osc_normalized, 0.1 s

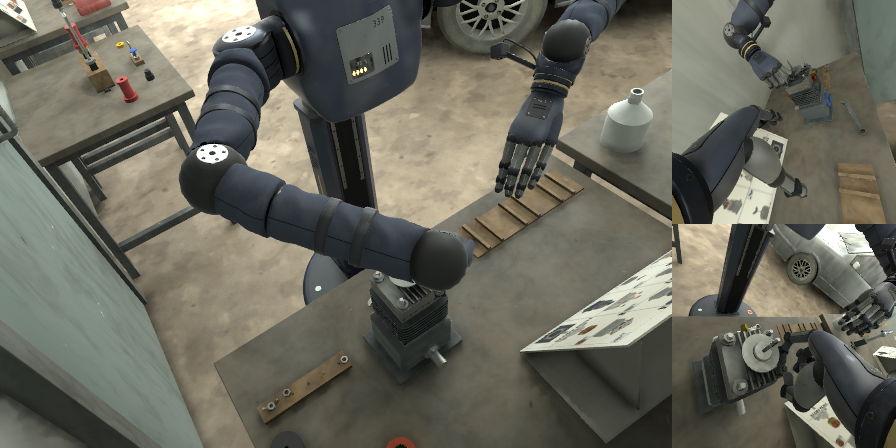R 522 -165 207, 1 0 -100, -70 71 -1, 0, tips 9 37 105, 27 55 107, 7 45 70, -10 41 63, -21 40 57. L 440 75 248, 3 -19 -98, -47 87 -18, 96, tips 15 14 122, 21 -109 123, 4 -109 124, -13 -109 121, -28 -107 100. Base. Camera 896 -456 894, -63 25 -74, 52 84 -16

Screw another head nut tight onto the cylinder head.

[0.000, 0.000, 0.000, 0.000, 0.000, 0.000, 1.00, 0.000, 0.000, 0.000, 0.000, 0.000, 0.000, 0.000, 0.000, 0.000, 0.000, 0.000, 0.000, 0.000, 0.000, 0.000, 0.000, 0.000, 0.000, 0.000, 0.000, 0.000, -1.00, 0.000, 0.000, 0.000, 0.000, 0.000, 0.000, 0.000, 0.000, 0.000, 0.000, 0.000, 0.000, 0.000, 0.000, 0.000, 0.000, 0.000, 0.000]
